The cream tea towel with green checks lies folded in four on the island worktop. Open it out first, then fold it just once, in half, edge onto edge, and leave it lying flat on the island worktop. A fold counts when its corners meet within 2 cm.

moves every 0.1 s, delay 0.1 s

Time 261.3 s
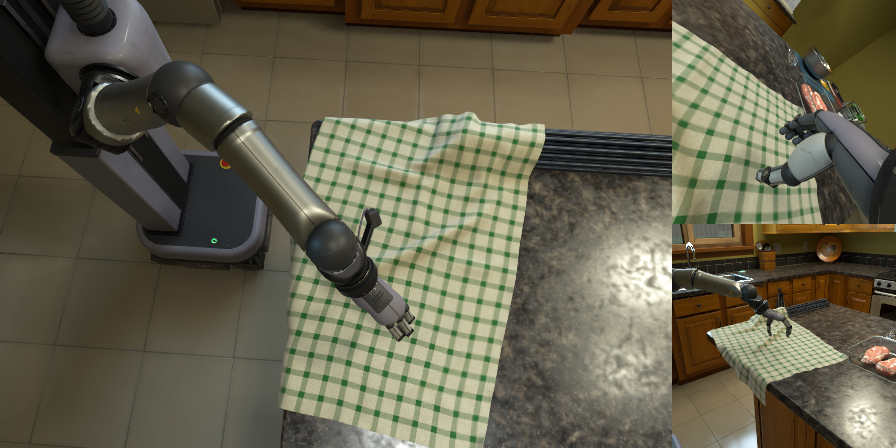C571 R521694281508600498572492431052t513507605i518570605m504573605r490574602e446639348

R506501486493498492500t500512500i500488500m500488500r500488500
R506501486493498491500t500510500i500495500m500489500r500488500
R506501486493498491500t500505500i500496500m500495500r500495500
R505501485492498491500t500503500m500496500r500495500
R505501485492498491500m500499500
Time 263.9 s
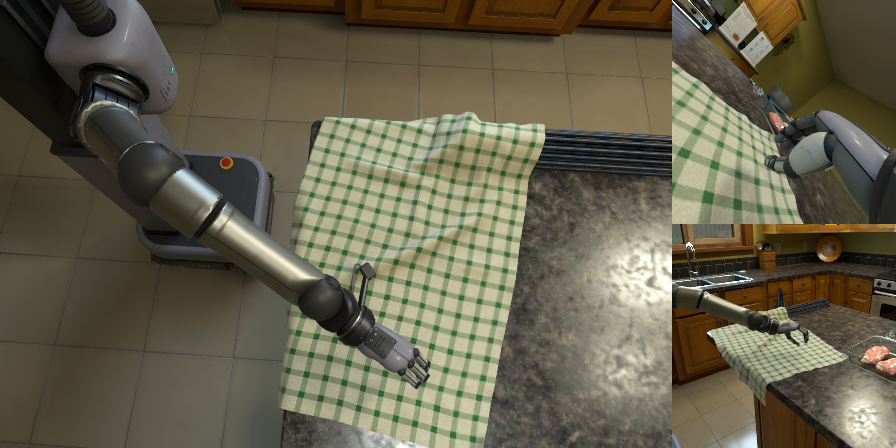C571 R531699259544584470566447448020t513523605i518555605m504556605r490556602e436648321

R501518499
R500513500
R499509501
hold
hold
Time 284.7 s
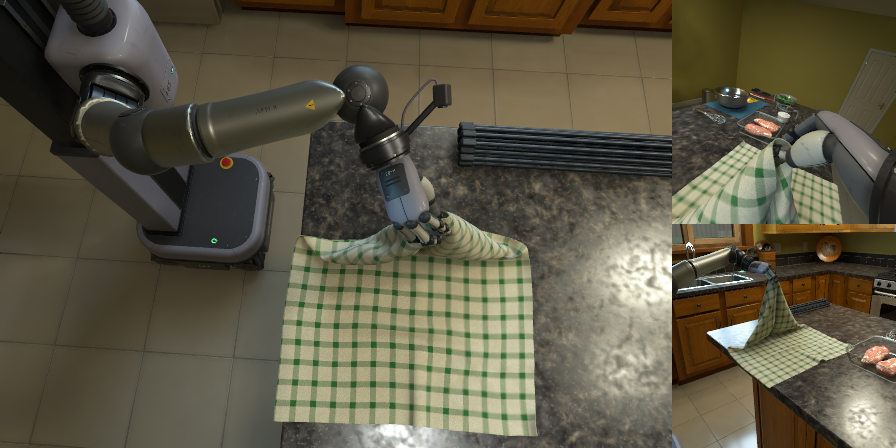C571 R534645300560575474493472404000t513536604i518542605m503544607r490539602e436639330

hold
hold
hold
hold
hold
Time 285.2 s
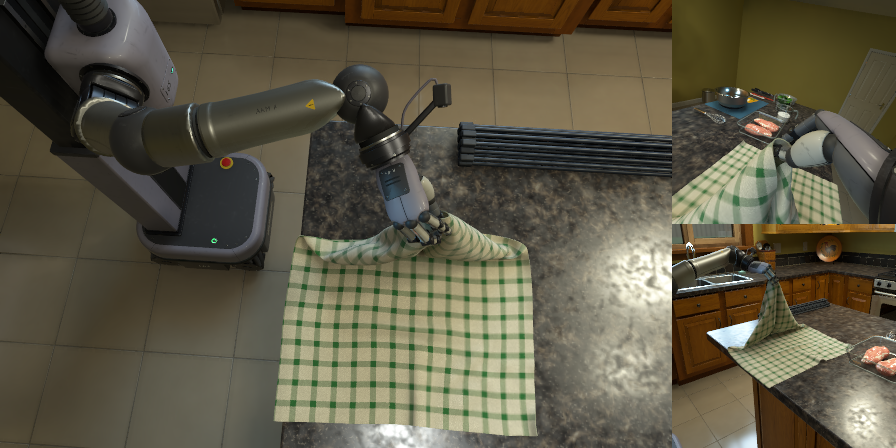C571 R534645300560575474493472404000t513536604i518542605m503544607r490539602e436639330

hold
hold
hold
hold
hold
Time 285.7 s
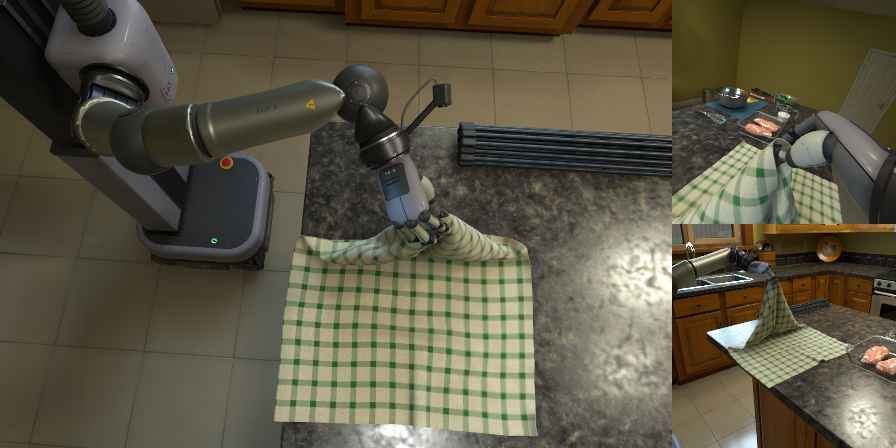C571 R534645300560575474493472404000t513536604i518542605m503544607r490539602e436639330

hold
hold
hold
hold
hold
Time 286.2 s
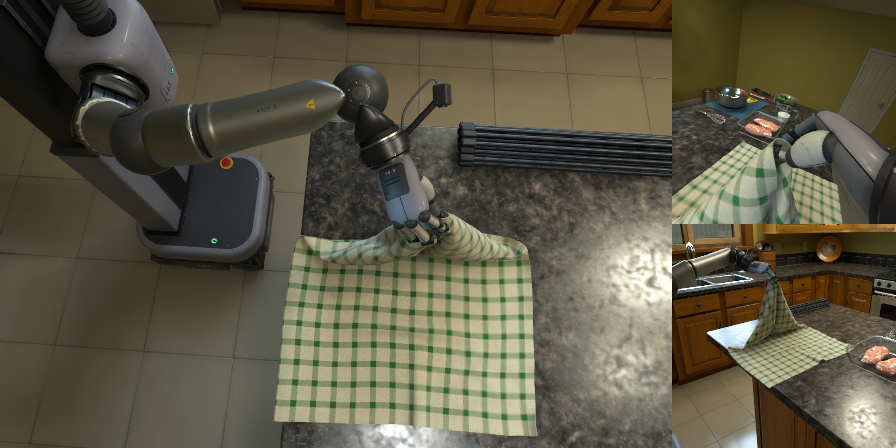C571 R534645300560575474493472404000t513536604i518542605m503544607r490539602e436639330

hold
hold
hold
hold
R499500499502500500500
R499501496505500500500
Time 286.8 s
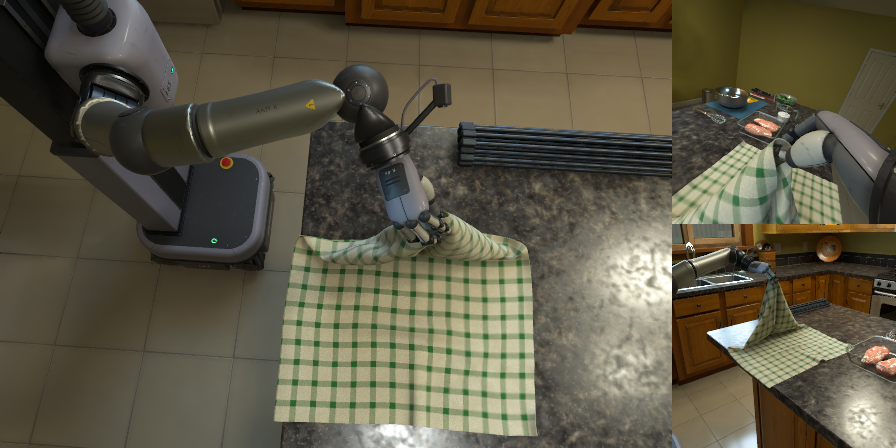C571 R534645300560575474493473404000t513536604i518542605m503544607r490539602e436639330

R498504491510500499500e500507492
R497506487514499498500e500509489
R497508483517499497500e499511487
R496510480519499496500
R496512479521500496500t506539473
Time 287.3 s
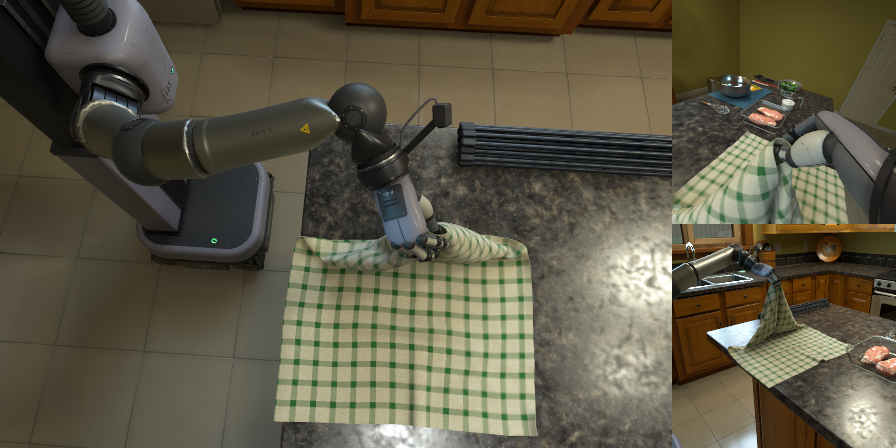C571 R533648295562577487493489401000t513536604i518542606m503544607r490539602e436642327

R496514478521500496500
R496515476521500495500
R496518474521500495500
R495522471520501495500
R495526468519501495500
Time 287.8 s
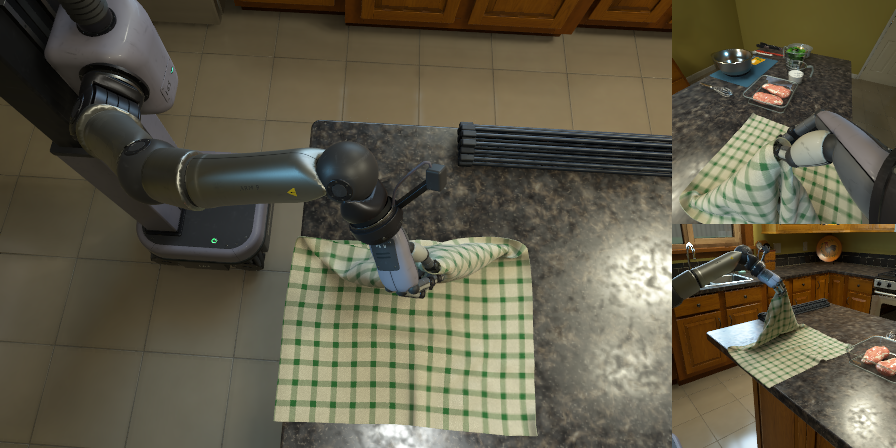C571 R532655286567574510493520402000t514537604i518543606m503544607r490539602e436647322

R494530464516501495500
R494532461513501496500
R494533461507501497500
R494532465502501498500
R495525473499501498500
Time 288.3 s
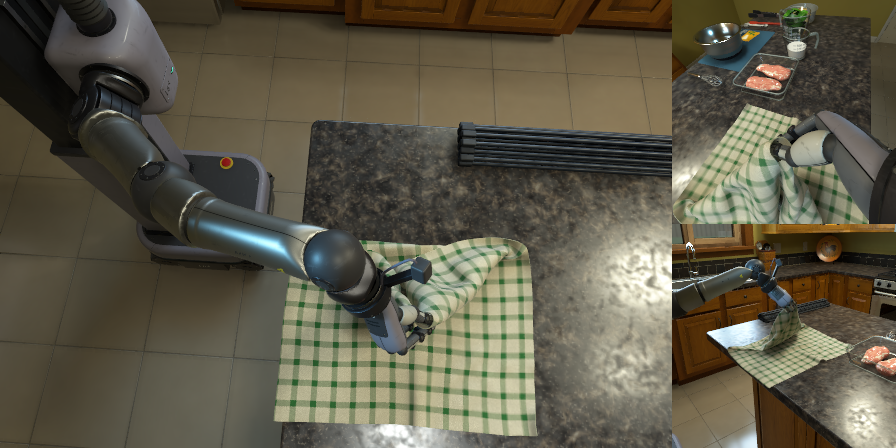C571 R531668271571566523494539408000t515537604i518544606m503544607r490539602e438655318

R496518480
R497510489498501499500
hold
R499500500499500500500
hold
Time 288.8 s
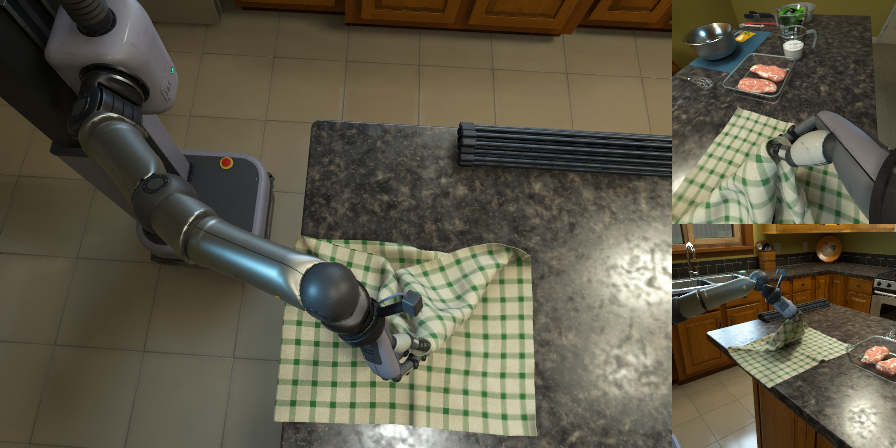C571 R530674264572566521493537407000t515537604i518544606m503544607r490539602e437659315

hold
hold
hold
R499503498
R498507493499500500500
R498515485497500500500
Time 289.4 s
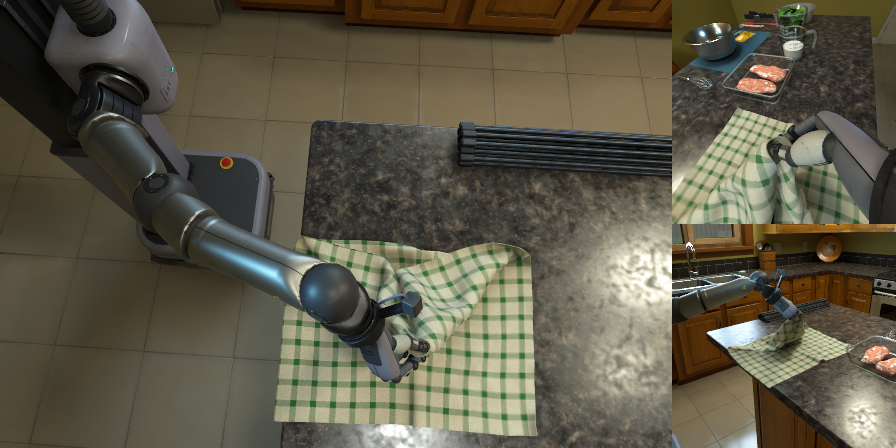C571 R530675263572566521493537407000t515537604i518544606m503544607r490539602e438659315

R497522478495500500500
R496528473493500500500
R496532471492500499500
R495534471491500499500
R496536472491500499500
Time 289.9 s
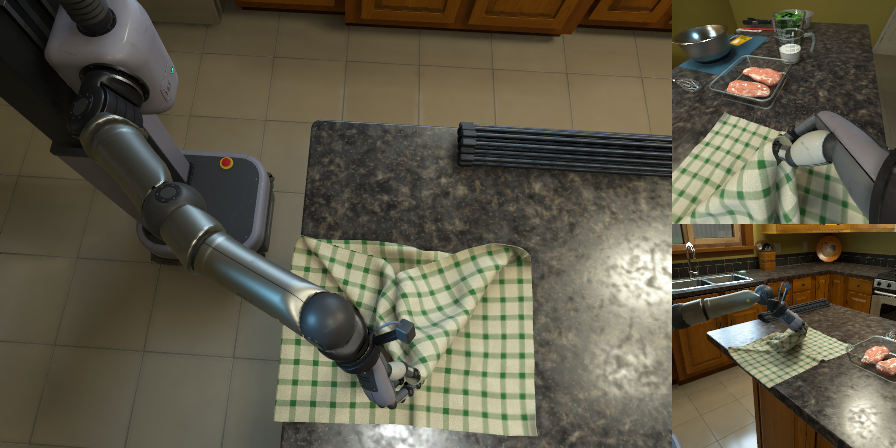C571 R529685253572567516493529405000t515537604i518543606m503544607r490539602e439664314

R496537475491501499500m501484491
R496537478492501500500
R497535483493500500500
R497530487495500500500
R498523492496500500500
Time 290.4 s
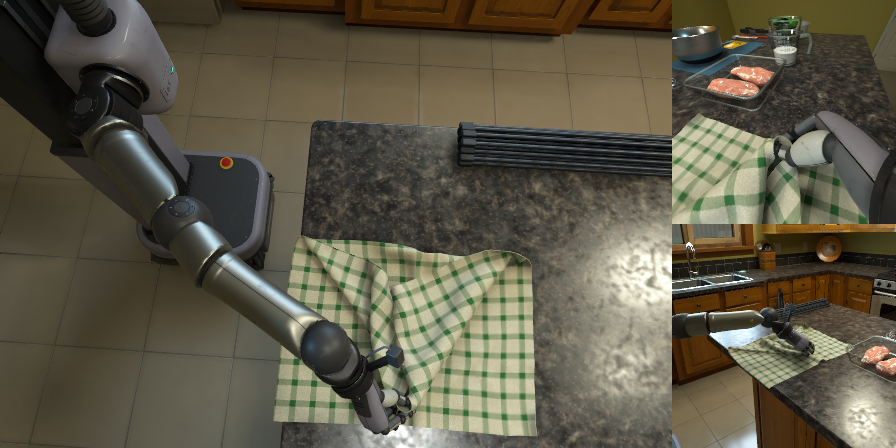C571 R528701243572568508493518402000t515537604i518543606m504543606r490539602e439673312

R498515496
R499508498
hold
hold
hold
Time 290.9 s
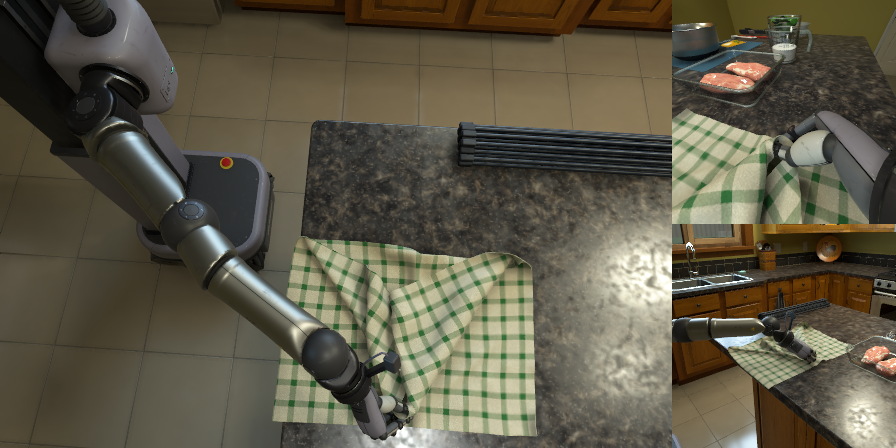C571 R527706240572569506493516402000t515537604i518543606m504543606r490539602e441677312

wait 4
Rt504537475i497474485m501486491
Rt501523487i499485492m500494495r499506501
Rt498498498i500505499m500508498r499512501
Rt498483501i500514500m500514499r500519500
Rt498481500i502516499m501515499r500516500
Rt499482501i501513499m500511500
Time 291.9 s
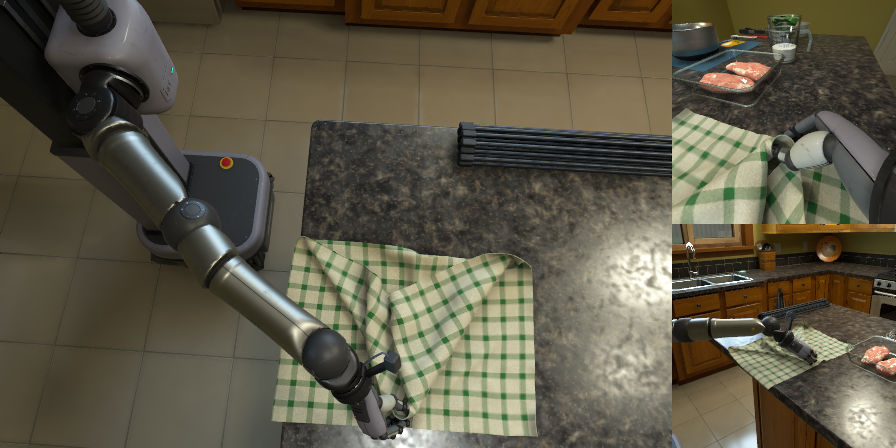C571 R527706240572569506493516402002t514534603i517548605m503549605r489549603e441677312

Rt500493500i500505500m500504500
Rt500499500
hold
Ri500499500
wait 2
R495494501
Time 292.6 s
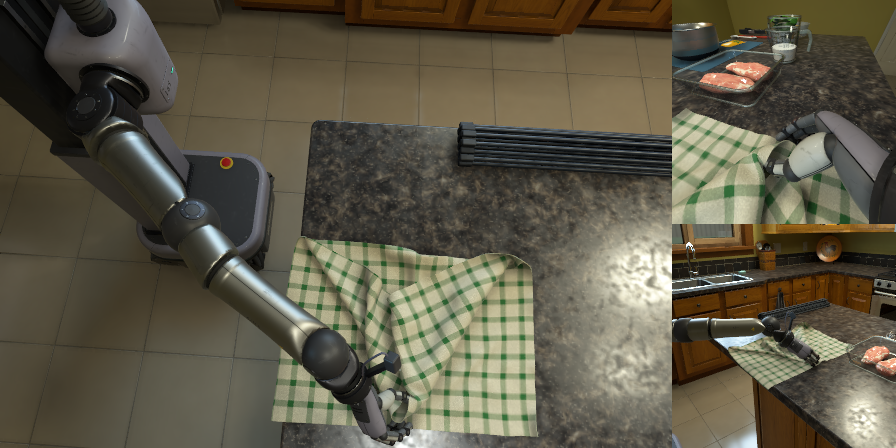C571 R527706240572569506493516402027t513520604i517559605m503559605r489559602e441677312

R491488500t500497500i500503500m500503500r501503500
R486480501498500501500e472484482
R483474505495499504500t500498500
R484469511490498507500r500501500
R487467517486498510500t500496500i500504500m500504500r500504500
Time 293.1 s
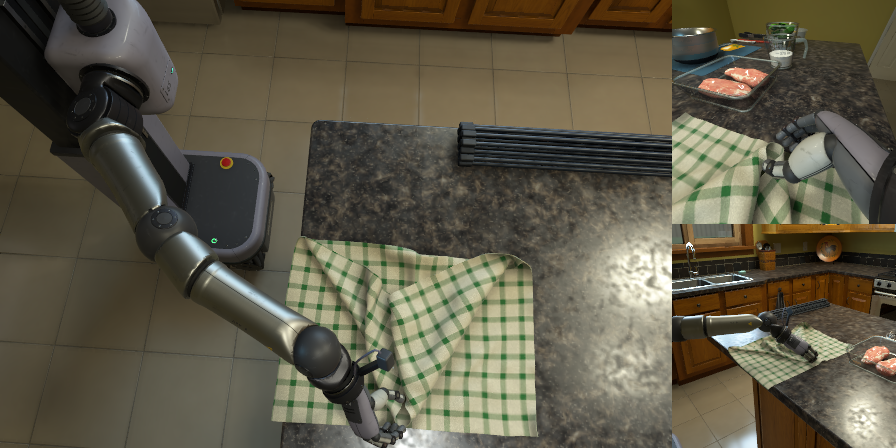C571 R523700241571571504493513401032t512517604i517562605m503562605r490562602e434672308

R490469524484497512500
R492473529483497513500
R493479537485496514500
R494485544487496514500
R495490550488495515500e489490499
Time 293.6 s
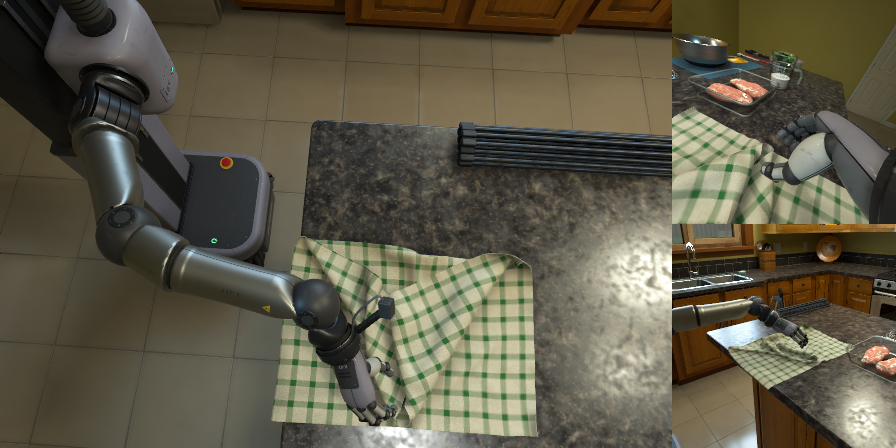C571 R519690251557582490497490401039t512514604i518565605m503566605r490566602e424663304

R496494555488495515500
R496496557489495515500
R496496558489495515500
R496497558489495515500
R497497557489495515500
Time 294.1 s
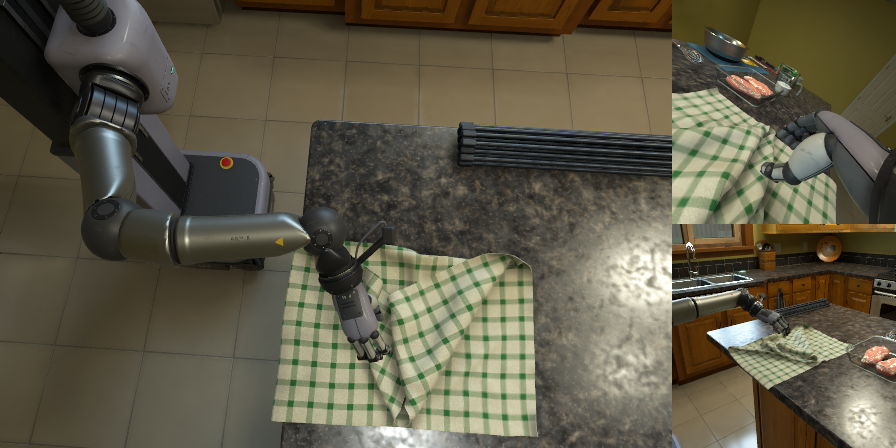C571 R517688273540589479508474404039t512513604i518565605m503566605r490566602e421658305

R497498555490495514500
R497498552491495513500e512486514
R497498542492496511500e511490512
R498498530494497508500
R499499518
